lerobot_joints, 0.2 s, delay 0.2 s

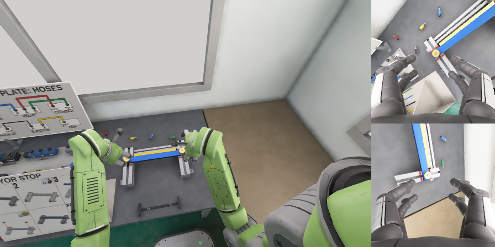R joints -14 -7 10 132 134 128 157, 466 -98 206, 51 13 -85, 85 -17 49, 70, tips 18 -43 147, 18 43 147, -18 42 147, -18 -43 146. L joints 0 -46 84 76 145 110 -168, 489 199 205, 42 0 -91, -62 -74 -28, 70, tips 18 43 147, 18 -43 147, -18 -43 147, -18 43 146. Torso joints 799. Base. Camera 105 -15 820, 61 -13 -78, -20 -98 0
{"right_j1.pos": -14.3, "right_j2.pos": -7.4, "right_j3.pos": 9.7, "right_j4.pos": 132.0, "right_j5.pos": 134.4, "right_j6.pos": 128.1, "right_j7.pos": 156.6, "right_grip.pos": 55, "right_thumb_x.pos": 18.3, "right_thumb_y.pos": -42.9, "right_thumb_z.pos": 147.1, "right_index_x.pos": 18.4, "right_index_y.pos": 42.9, "right_index_z.pos": 146.8, "right_middle_x.pos": -18.4, "right_middle_y.pos": 42.4, "right_middle_z.pos": 147.1, "right_ring_x.pos": -18.4, "right_ring_y.pos": -42.7, "right_ring_z.pos": 146.4, "left_j1.pos": 0.3, "left_j2.pos": -46.0, "left_j3.pos": 84.5, "left_j4.pos": 76.3, "left_j5.pos": 145.0, "left_j6.pos": 109.7, "left_j7.pos": -168.3, "left_grip.pos": 55, "left_thumb_x.pos": 18.5, "left_thumb_y.pos": 43.1, "left_thumb_z.pos": 146.7, "left_index_x.pos": 18.4, "left_index_y.pos": -42.8, "left_index_z.pos": 146.7, "left_middle_x.pos": -18.4, "left_middle_y.pos": -42.6, "left_middle_z.pos": 146.8, "left_ring_x.pos": -18.4, "left_ring_y.pos": 42.7, "left_ring_z.pos": 146.4, "t1.pos": 798.9, "forward.pos": 0.0, "left.pos": 0.0, "turn_left.pos": 0.0}

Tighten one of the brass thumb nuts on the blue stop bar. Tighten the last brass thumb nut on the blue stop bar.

{"right_j1.pos": -14.1, "right_j2.pos": -13.4, "right_j3.pos": 7.1, "right_j4.pos": 138.3, "right_j5.pos": 141.8, "right_j6.pos": 116.2, "right_j7.pos": 163.7, "right_grip.pos": 56, "right_thumb_x.pos": 18.3, "right_thumb_y.pos": -43.2, "right_thumb_z.pos": 147.1, "right_index_x.pos": 18.4, "right_index_y.pos": 42.5, "right_index_z.pos": 147.0, "right_middle_x.pos": -18.4, "right_middle_y.pos": 42.7, "right_middle_z.pos": 147.1, "right_ring_x.pos": -18.4, "right_ring_y.pos": -42.9, "right_ring_z.pos": 147.1, "left_j1.pos": 0.3, "left_j2.pos": -50.4, "left_j3.pos": 79.8, "left_j4.pos": 86.3, "left_j5.pos": 147.0, "left_j6.pos": 105.4, "left_j7.pos": -166.1, "left_grip.pos": 55, "left_thumb_x.pos": 18.4, "left_thumb_y.pos": 43.3, "left_thumb_z.pos": 146.7, "left_index_x.pos": 18.4, "left_index_y.pos": -42.7, "left_index_z.pos": 147.3, "left_middle_x.pos": -18.4, "left_middle_y.pos": -42.9, "left_middle_z.pos": 146.8, "left_ring_x.pos": -18.4, "left_ring_y.pos": 43.0, "left_ring_z.pos": 147.0, "t1.pos": 799.1, "forward.pos": 0.0, "left.pos": 0.0, "turn_left.pos": 0.0}
